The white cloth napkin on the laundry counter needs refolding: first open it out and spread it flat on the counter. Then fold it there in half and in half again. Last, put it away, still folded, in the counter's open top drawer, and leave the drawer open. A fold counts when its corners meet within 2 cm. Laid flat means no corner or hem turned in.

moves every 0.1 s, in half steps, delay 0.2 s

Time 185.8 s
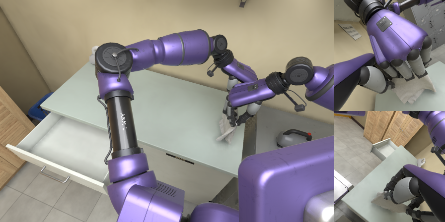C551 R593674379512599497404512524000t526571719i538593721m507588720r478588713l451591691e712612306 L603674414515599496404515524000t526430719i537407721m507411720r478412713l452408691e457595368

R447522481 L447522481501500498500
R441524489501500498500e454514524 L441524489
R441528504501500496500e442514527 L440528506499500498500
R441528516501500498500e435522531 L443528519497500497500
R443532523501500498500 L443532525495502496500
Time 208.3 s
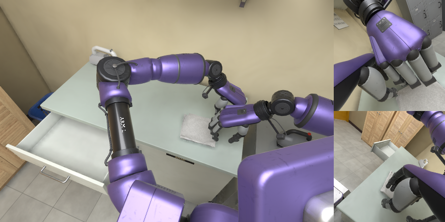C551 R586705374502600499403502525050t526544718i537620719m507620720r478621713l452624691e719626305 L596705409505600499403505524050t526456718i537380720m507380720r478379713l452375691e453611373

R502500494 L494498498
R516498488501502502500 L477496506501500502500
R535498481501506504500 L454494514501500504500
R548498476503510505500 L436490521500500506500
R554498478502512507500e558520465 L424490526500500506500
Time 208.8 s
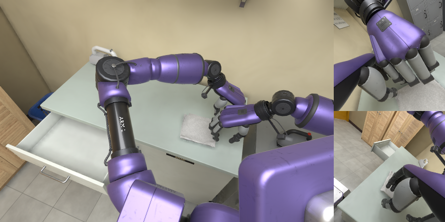C551 R588706373501600499403501525050t526544718i537620719m507620720r478621713l452624691e721625304 L594705410504600499403504524050t526456718i537380720m507380720r478379713l452375691e452610372

R552498492501512504500e549518468 L415492530502500509500e485502494
R550500508497510503500e531524480 L409496528501500511500e494482492
R544498527496510501500 L410494524e490484491
R539500538496510499500 L406500517500498508500e479506492
R531500538499508498500 L402508509e474512490
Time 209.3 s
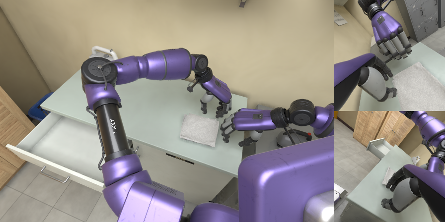C551 R601705371496600503406495535050t526544718i537620719m507620720r478621713l452624691e736625293 L574704418499600501403499524050t526456718i537380720m507380720r478379713l452375691e441608368

R524498532501506498500 L401510505e477500487
R514498516501504498500 L406510500e479500488
L413510500
L423514499
L435520496
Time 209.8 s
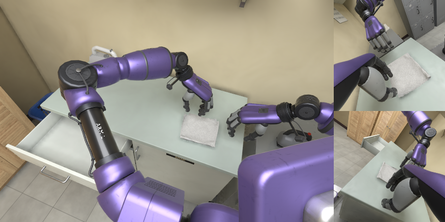C551 R610706379496600501409496541050t526544718i537620719m507620720r478621713l452624691e738627292 L549706421498600502403498523050t526456718i537380720m507380720r478379713l452375691e425608359

L452524494
L464526494
L476528495e526500520
L486528498e535488523
R501498498 L489522501e535494524
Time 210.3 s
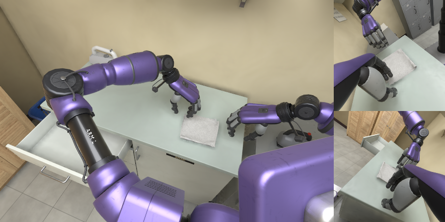C551 R609706379496600501409496542050t526544718i537620719m507620720r478621713l452624691e737626292 L533712421497600501403497523050t526456718i537380720m507380720r478379713l452375691e415612353

L489520501
L489514503
L490512499
L494508498
L497506497
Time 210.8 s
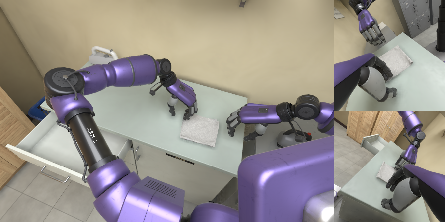C551 R609705380496600501409496541050t526544718i537620719m507620720r478621713l452624691e737626292 L530718422496600501403496523050t526456718i537380720m507380720r478379713l452375691e416611354

L499502498
hold
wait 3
Rt508503500i500507501m500501500
Rt548523496i502541500m500521505r499509502l500502500
Rt581559475i506586485m500574504r497541504l495516499 Li500501500
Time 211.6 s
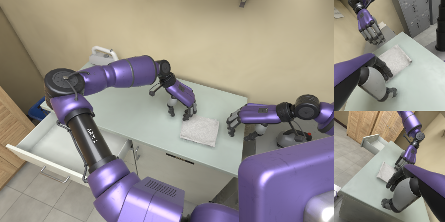C551 R609706380496600501409496541050t526544718i537620719m507620720r478621713l452624691e737626292 L529720422496600501403496523050t526456718i537380719m507380719r478379713l452375691e416612354

Rt578589446i508600464m500620477r493593488l487545490
Rt533601426i507576460m501610458r492611461l482570473 Lm500499499
Rt487580438i504540469m501565460r495574463l486564466
Rt477543466i502519481m501524479r499530477
Rt486512493i501506493m500504496r500505495 Lm500500501
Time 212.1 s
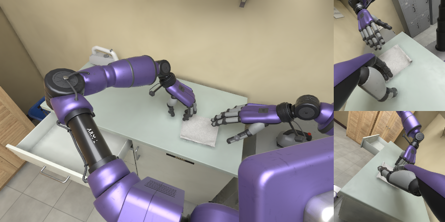C551 R609706380495600501409495542067t622653650i545739683m507753693r470733690l435687673e738627292 L529720422496600501403496523050t526457718i537380719m507380719r478379713l452375691e416612354

Rt495494510i502489511m500455530r501484513l500499501
Rt489479524i503470527m501359530r505413535l505458525
Rt474469528i504461530m502317460r511338494l520385514 Li500499500
Rt463468522i502460525m502370396r511349412l528365456
Rt469481508r504419399l519413416
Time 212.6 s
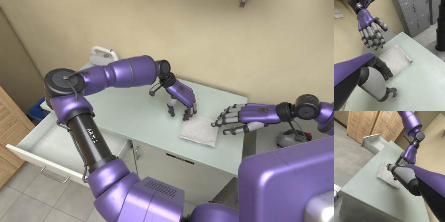C551 R609706379497600501409497542001t593664651i549727692m508657720r474683711l436680676e737626292 L529720422496600501403496523050t526457718i537380719m507380719r478379713l452375691e416612354

Rt485495498i500486507r502487442l513476436
Rt498496501m500501491r501500487 Lm500501500
Rt501495503i500498501r500502491l501502492
R498504514500502500500t500495502r500500496l501501497 L499496498
R496512543500504500500t498498500r500501496l500501497 L499490498
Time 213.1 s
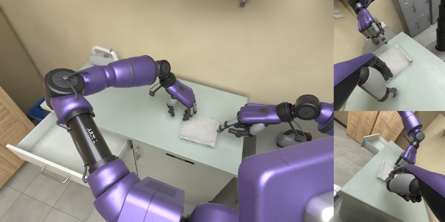C551 R609706380496600502409496542000t559640664i551693712m510570613r483563609l462564601e737626292 L529720422496600501403496523050t526457718i537380719m507380719r478379713l452375691e416612354

R494520565499506502500r500501498l500500498 L503478503
R494522573499506502500e456538537 L511466512m500499500
R494522571502506501500r500501499 L531462523
R495520569506508502500 L552468536
R495522569 L564484539
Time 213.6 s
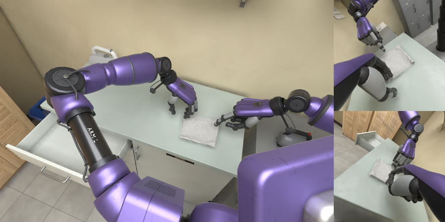C551 R608710394496600500411496545000t557637665i551693712m510571612r483565603l462566595e731630298 L531715424496600501403496523050t526457718i537380719m507380719r478379713l452375691e417610354

R496524572506508500500e451534532 L560500536
R495518555 L541504522
R495504524506504500500 L517502507
hold
hold
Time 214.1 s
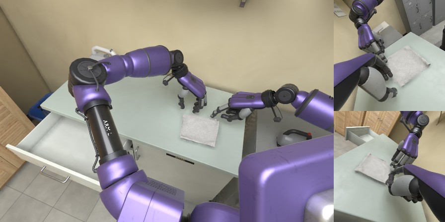C551 R607716411495600499413496549000t557637665i551693712m510571612r483565603l462566595e720636306 L545713432495600499403495523051t526456718i537380719m507379719r478379713l452375691e433607363

hold
hold
hold
R500498500 L498498499
hold
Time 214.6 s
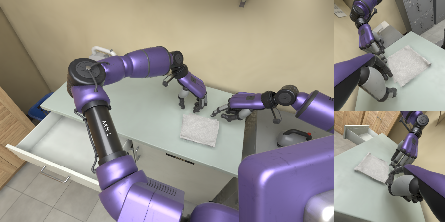C551 R607716411495600502413495549000t557637665i551693712m510571612r483565603l462566595e721636305 L545713432496600501403496523051t526456718i537380719m507379719r478379713l452375691e432607363

hold
L499500498
hold
R499500498 L497500497502500501500
R494510500 L490506499509500498500
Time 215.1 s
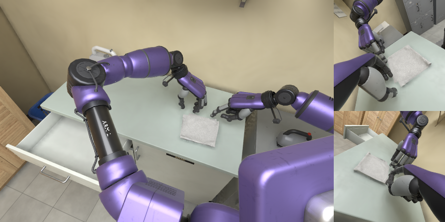C551 R607716412495600502413495549000t557637665i551693712m510571612r483565603l462565595e721636305 L545713433496600501403496523051t526456718i537380719m507379719r478379713l452375691e432608363

R489520503 L484514499513500498500
R489524503 L484518499509500496500
R491520502 L489520501
R498516499 L496518499
R501514496 L499514498
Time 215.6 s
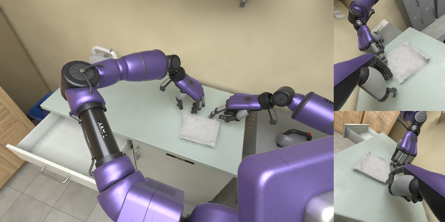C551 R605720413495600502413495549000t557637665i551693712m510571612r483565603l462565595e719639306 L542717434497600508403496523051t526456718i537380719m507379719r478379713l452375691e428608361

R499510496 L499508498
R499508496 L499506498
R499504498e485518508 L497506497
R501502498e488516507
R503502497e488518507
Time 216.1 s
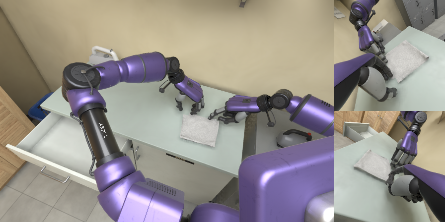C551 R606724413495600502413495549000t557637665i551693712m510571612r483565603l462565595e719641306 L543720434498600507403496523050t526456718i537380719m507379719r478379713l452375691e427611361

R507502496i500499500
R511500497 Li500500501
R511500497i499498501
R511498497
R511498497i499497502
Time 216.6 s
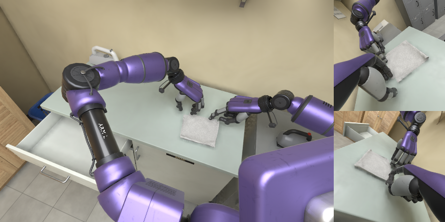C551 R607724412495600503413494549000t557637665i551694711m510571612r483565603l462565595e720641306 L542720434498600507403497523050t526456718i537381719m507379719r478379713l452375691e427611361

R511500497 Li500499500
R511500497i500496501
R512500495
R509500496
R505500497
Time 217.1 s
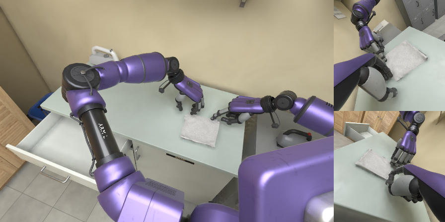C551 R610724412494600503413494549000t557637665i550693712m510571612r483565603l462565595e722642304 L542720434499600507403497523050t526456718i537380719m507379719r478379713l452375691e427611361

hold
Li500499500
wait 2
R501500498
R505500497 Li501499501
R507500496
R509500496
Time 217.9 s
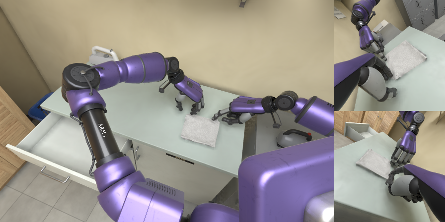C551 R611724412494600503413494549000t557637665i550692712m510571612r483565603l462565595e723642304 L542720434498600507403497523050t526456718i537380719m507379719r478379713l452375691e427611361

R509500496
R509500496 Li500498500
R509500496
R505496497i499497502
R501492498
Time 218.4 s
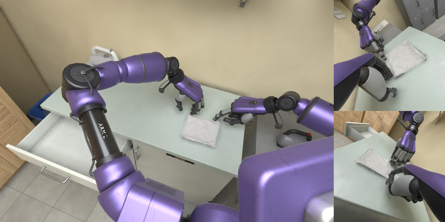C551 R614724411494600503413494549000t557637665i551692712m510571612r483565603l462565595e725642303 L542720434499600507403497523050t526456718i537380719m507379719r478379713l452375691e427611361

R498482499i499498501e483500510 L497498497
R502470499e482494512 L498490499
R514452494i500502499e495494503 L504478501
R529438485e508488494 L509468505
R548432470i501502499e529484479 L518460503493500504500i500501500
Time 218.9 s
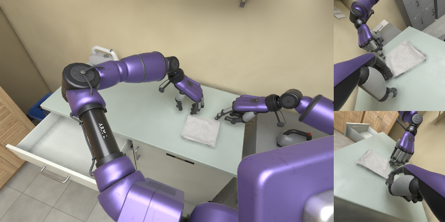C551 R615720411495600503413494549000t557637665i550690714m510571612r483565603l462566595e725639302 L542719434498600507403496523051t526456718i537379720m507379719r478379713l452375691e427611361

R564430458e545484465 L527456501488500505500
R571442441e554490457 L532462490491500504500
R568452436e552500457 L530468482
R540472453e524512480 L514482481
R513490483e494512507
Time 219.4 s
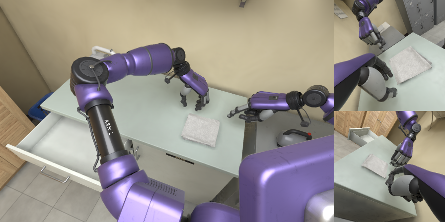C551 R630703400495600505413493550000t557637665i550692712m510571612r483565603l462565595e739630291 L549709434496600500403496523051t526456718i537380720m507379719r478379713l452375691e434607364

hold
hold
hold
L501494496
R499494498 L501492496
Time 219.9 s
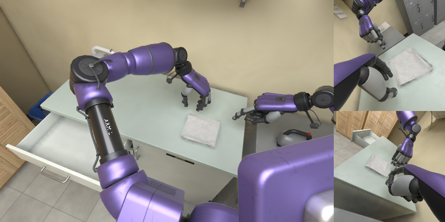C551 R633702397495600503413494549000t557637665i551692712m510571612r483565603l462565595e744630287 L550708432496600501403496523051t526456718i537380720m507379719r478379713l452375691e435605364

R499494496 L501494496
R499496496 L501494496
hold
hold
hold
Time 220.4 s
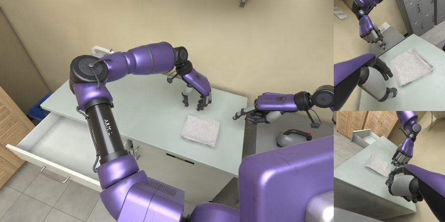C551 R633701396495600502413495549000t557637665i551692712m510571612r483565603l462565595e743629287 L550706432496600501403496523051t526456718i537380720m507379719r478379713l452375691e435604364

R484502483 L489500474
R470508468 L479500448
R455512454 L468498429500500500500
R448512448e491506508 L462496421e492508500
R448516443e488502511 L462500414
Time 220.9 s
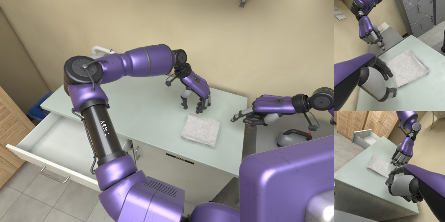C551 R629702392495600502413495550000t557637665i551692712m510571612r483565603l462565595e743629287 L547707425496600501403495523051t526456718i537380720m507379719r478379713l452375691e431604361

R446516443e491508510 L459500409496500501500
R442514442e488508513 L458498407
R442516442e485510516 L460500407494502500500
R444522449e482514518 L460506414
R446526457e481522522 L462512423493502502500
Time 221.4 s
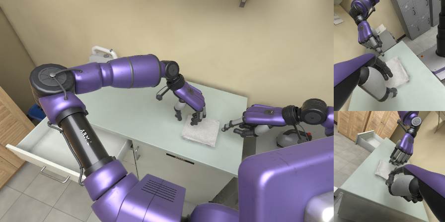C551 R614707378496600503413495550000t557637665i551692712m510571612r483565603l462565595e743625287 L537707402496600502403496522051t526456718i537380720m507379719r478379713l452375691e413604348

R449530469e476524526 L467516434
R451532476e473530528 L470520446
R459530484e476528524 L473522455
R468528489e479526521 L479520465
R481522493 L487520480
